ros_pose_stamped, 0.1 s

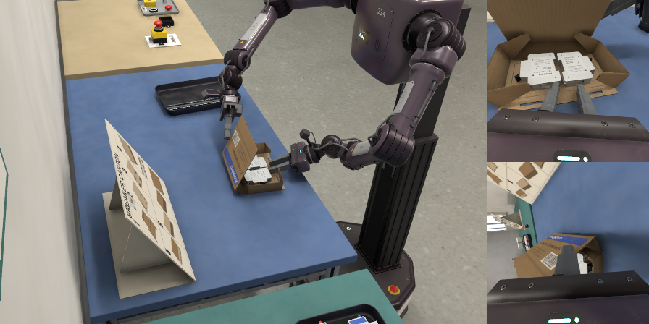R 546 -110 92, 30 78 -56, -6 -57 -82, 0. L 422 3 16, 83 -34 -44, -37 -93 0, 30. Base. Camera 999 1229 1029, -29 -75 -59, -94 33 4
right_pose: {position: {x: 0.5464, y: -0.1101, z: 0.0921}, orientation: {x: -0.877, y: 0.097, z: -0.119, w: 0.456}}
right_gripper: {position: 0.0000}
left_pose: {position: {x: 0.4224, y: 0.0027, z: 0.0163}, orientation: {x: 0.834, y: -0.161, z: 0.518, w: 0.102}}
left_gripper: {position: 0.0296}
base: {forward: 0.0000, left: 0.0000, turn_left: 0.000}

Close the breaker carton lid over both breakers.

right_pose: {position: {x: 0.5668, y: -0.1128, z: 0.0832}, orientation: {x: -0.877, y: 0.090, z: -0.105, w: 0.460}}
left_pose: {position: {x: 0.4201, y: 0.0046, z: 0.0063}, orientation: {x: 0.842, y: -0.165, z: 0.505, w: 0.098}}
base: {forward: 0.0001, left: -0.0001, turn_left: 0.000}
